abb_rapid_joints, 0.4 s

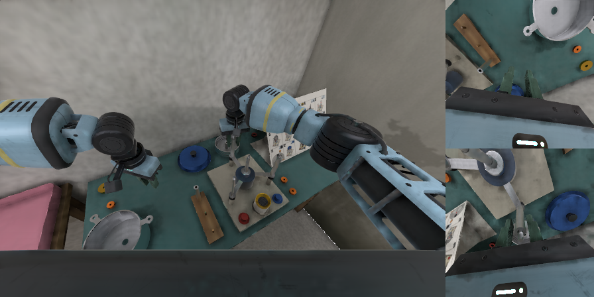R joints 98 5 -86 54 81 -88 35, 593 -45 178, -1 0 -100, -22 97 0, 29. L joints 124 52 -117 125 91 -73 54, 384 229 212, 0 0 -100, 28 96 0, 24. Torso joints 474. Base. Camera 146 0 634, 67 0 -74, 0 -100 0
T_ROB_R: MoveAbsJ [98.2,5.5,-85.6,53.7,80.9,-87.7,35.2], vmax, fine, tool0;
T_ROB_R: g_MoveTo 28.7;
T_ROB_L: MoveAbsJ [124.4,51.8,-116.9,125.2,91.0,-73.3,54.5], vmax, fine, tool0;
T_ROB_L: g_MoveTo 23.8;
Set_torso [474.5];
Set_base [0.0,0.0,0.0];

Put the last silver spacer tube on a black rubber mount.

T_ROB_R: MoveAbsJ [99.2,5.6,-85.2,54.1,81.1,-89.0,35.4], vmax, fine, tool0;
T_ROB_L: MoveAbsJ [123.4,48.6,-115.8,124.0,91.3,-72.8,56.5], vmax, fine, tool0;
T_ROB_L: g_MoveTo 35.8;
Set_base [0.1,-0.1,0.0];
